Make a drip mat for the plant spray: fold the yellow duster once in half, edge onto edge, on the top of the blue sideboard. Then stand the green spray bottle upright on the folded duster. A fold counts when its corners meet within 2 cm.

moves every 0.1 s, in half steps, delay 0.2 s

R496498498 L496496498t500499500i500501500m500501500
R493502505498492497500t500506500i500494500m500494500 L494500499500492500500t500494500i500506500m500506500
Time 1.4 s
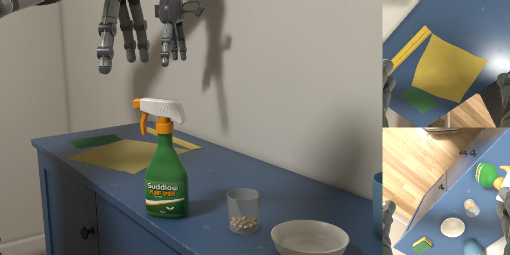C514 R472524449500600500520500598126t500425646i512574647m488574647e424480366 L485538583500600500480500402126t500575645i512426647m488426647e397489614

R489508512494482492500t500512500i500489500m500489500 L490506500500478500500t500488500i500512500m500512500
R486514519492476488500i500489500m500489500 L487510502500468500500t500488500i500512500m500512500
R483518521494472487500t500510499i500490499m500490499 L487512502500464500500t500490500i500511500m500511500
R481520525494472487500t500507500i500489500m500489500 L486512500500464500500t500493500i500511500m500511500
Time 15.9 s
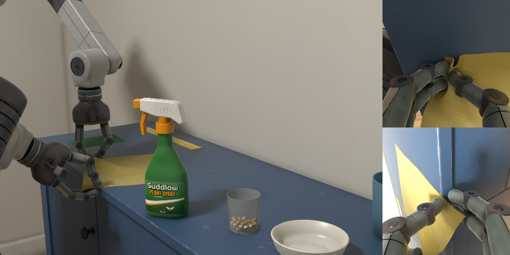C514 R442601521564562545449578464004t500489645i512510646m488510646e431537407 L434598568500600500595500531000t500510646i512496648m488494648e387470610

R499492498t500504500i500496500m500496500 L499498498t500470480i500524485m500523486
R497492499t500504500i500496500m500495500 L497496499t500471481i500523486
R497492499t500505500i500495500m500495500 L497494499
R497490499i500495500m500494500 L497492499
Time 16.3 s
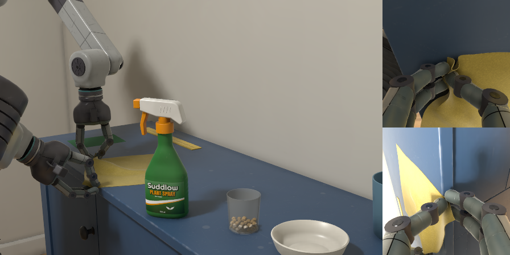C514 R442600521564562545449578464000t500494645i512506646m488507647e431537407 L434599568500600500595500531000t500506645i512496647m488497646e387470610

R503482501t500512494i500492496m500490495 L499486498501500497500
R507472503t500523486i500482491m500480490 L498480497
R512460504t500532478i500476485m500474484 L498470497501500497500
R515450504500502500500t500530480i500477487 L496464498501500494500
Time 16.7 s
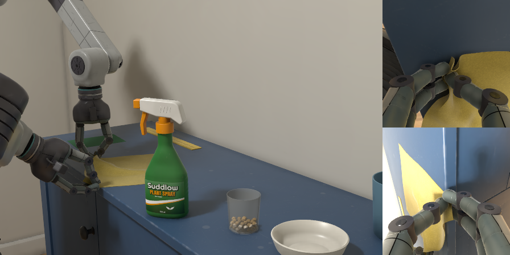C514 R441599521564562545449578464000t500494647i512503647m488505648e431536407 L434598568500600500595500531000t500506645i512496647m488497646e387469609

R516442506502508506500t500527481 L496460498502500492500
R516442506504512509500t500524483m500477487 L496458498503500491500
R513448505505514511500 L497462499503500491500
R509456503502514511500 L497468499503500493500
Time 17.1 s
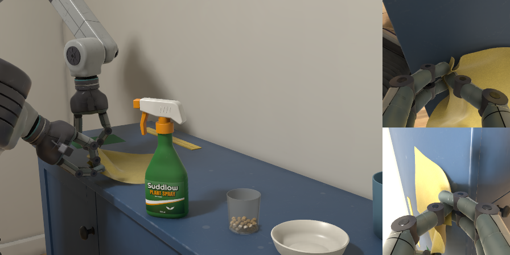C514 R445589522564563544447577466000t500501643i512498645m488502646e433531407 L434591568504600501595496531000t500506645i512496647m488497646e382462606

R504474502502508506500i500482489 L496480498502500496500t500472482
R500488500501504502500
hold
R499498498 L499498498
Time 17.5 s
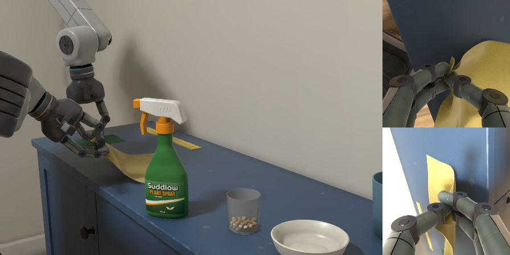C514 R448580524563567540439574473000t500501643i512498645m488501646e433529408 L434584568509599503595490531000t500506645i512496647m488497646e377457603

hold
hold
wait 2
R519504504502506503500 L513500508501500494500
R543512509506512508500 L530504519502500489500
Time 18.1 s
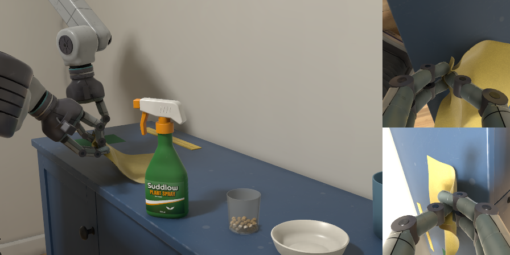C514 R448580524563567540438574473000t500501643i512498645m488501646e433530408 L434584568510599503595490531000t500506645i512496647m488497646e377457603

R558516514506514513500 L540508523504500485500
R561518514506514513500 L543510524507498485500
R561524514508514512500 L546512524506498484500
R558528511508512512500 L543518524504500485500
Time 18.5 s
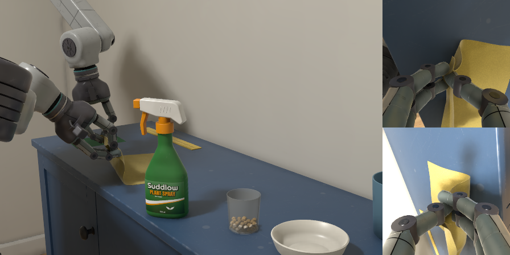C514 R456583525562569537433571480000t500501643i512498645m488501646e433531409 L439586571516599505594483531000t500506645i512496647m488497646e378458604

R553534507507506510500 L541526521505500487500
R548536506507502510500 L537530518505498487500
R540534502506500508500 L530526516505498489500
R530522499503500505500 L521518513504500492500
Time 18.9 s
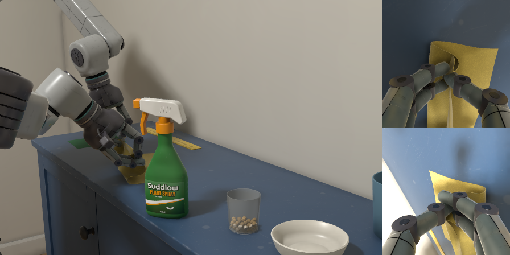C514 R468589529558573536425566489000t500502643i512498645m488501647e431535413 L450590576526596508591472530000t500506645i512496647m488497646e382465608

R517512496 L508510509504500495500
hold
hold
hold
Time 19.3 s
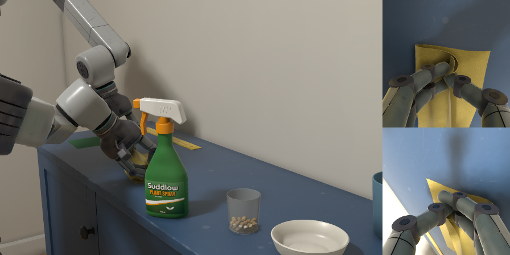C514 R474595531555574539422562490000t500503643i512498645m488501647e430536414 L456595578532594510589466530000t500506645i512496647m488497646e385471610

R506498491 L507496507
R510498493 L517496510
L511498509
R504498492
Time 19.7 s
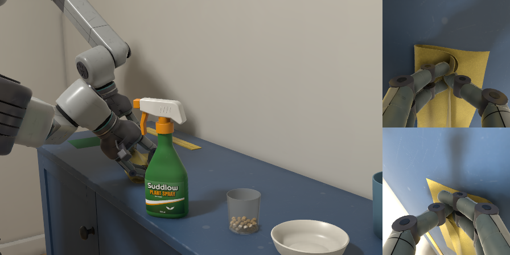C514 R474595531555574539422562490000t500503643i512498645m488501647e430536414 L457595578533594510589466530000t500506645i512496647m488497646e386472611

hold
hold
R504496492t500519486i500485491m500481488 L496494505t500476484i500520488m500518489
R507496493t500503496i500500497m500496495 L500494507t500490494i500506495m500505496
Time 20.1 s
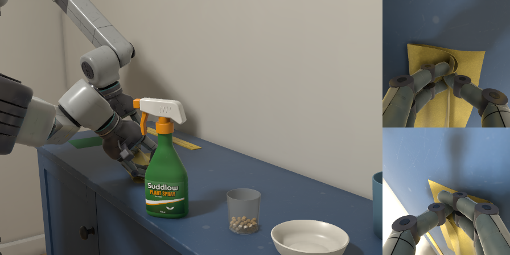C514 R475595531555574539422562490000t500503643i512498645m488501647e430536414 L459595579532594510589466530000t500506645i512496647m488497646e386472611

R508494494t500484501i500516501m500512499 L503494508t500509500i500490499m500489500
R508494494t500477503i500517501m500516500 L502494506t500516501i500484500m500484500
R507494495t500474504i500519503m500521501 L503494505t500518502i500483501m500484501
R504494499t500477504m500519501 L507494503t500512501i500489501
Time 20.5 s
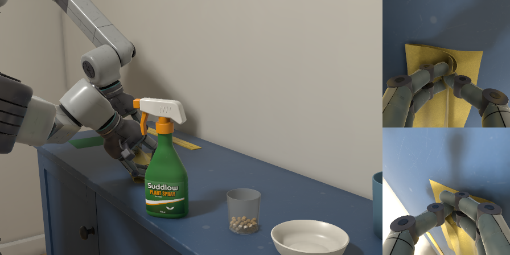C514 R476595531555574539422562490000t500501641i512501644m488502645e430536415 L459595579533594510589466530000t500506644i512494646m488493646e386472611

R511496502t500493501m500508501 L518496505t500504500i500496500m500496500
R518496505t500501500m500501500 L530496509t500499500
R522494507m500497500 L536494510i500501500m500501500
R520488508m500497500 L533488509
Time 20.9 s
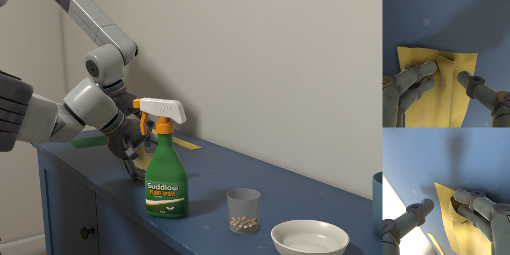C514 R479595531555574538422562491029t500475645i512519646m488523646e431536415 L462594581532594511589466530027t500523645i512479646m488479647e387473611

R512472504 L521472505
R496456498501500502500 L504460499500500500500
R470446489498498508500 L484462491497494507500
R449446482495498518500 L471472486494486516500
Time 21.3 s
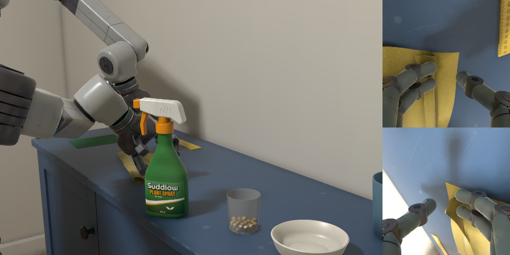C514 R483592533555574538422562490024t500479645i512519647m488520646e431534417 L469592583532594511589466530024t500521645i512480646m488479647e388475612

R439450481491496523500 L464486483490482521500
R439458481491496523500 L465494485490484521500
R447468483493498522500 L470498489492486517500
R457474486494498516500 L475498488495488513500
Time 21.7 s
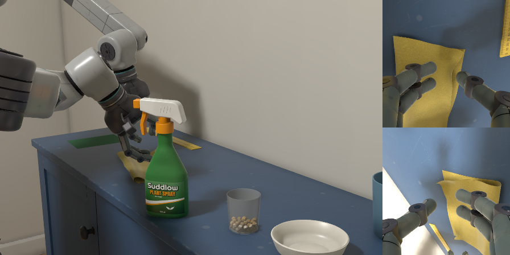C514 R474582530546581537416553487024t500479645i512519647m488520646e434528413 L464587580522597509589477539024t500521645i512480646m488480647e386471611

R474484491497498509500 L484496491496494508500
hold
R499496498
hold
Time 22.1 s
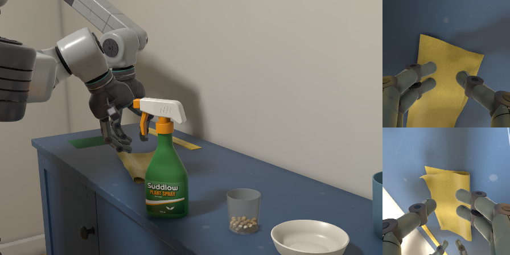C514 R465577527535587534411542484024t500479645i512520647m488520646e435525411 L459587578511599506587488547024t500521645i512480646m488480647e386472611

L499498498
hold
R488498489 L500498493502504499500t500495500i500504500m500505500
R470496474 L503496483502514499500
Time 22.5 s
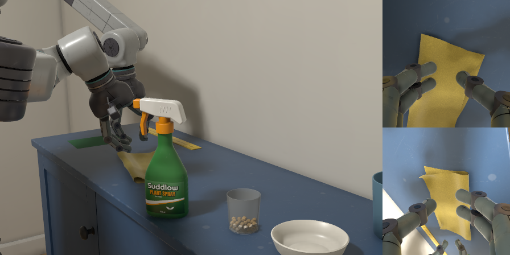C514 R465577527535587534411542484024t500479645i512520647m488520646e435525411 L459587578511599505587488547024t500521645i512480646m488480647e386472611

R454496461 L505496472500522500500t500495500i500504500m500505500
R443494452 L507496461500526500500t500495500i500504500m500505500
R438496445e498500451 L511498452500526500500t500496500i500504500m500505500
R438498438 L513498445500528500500i500504500
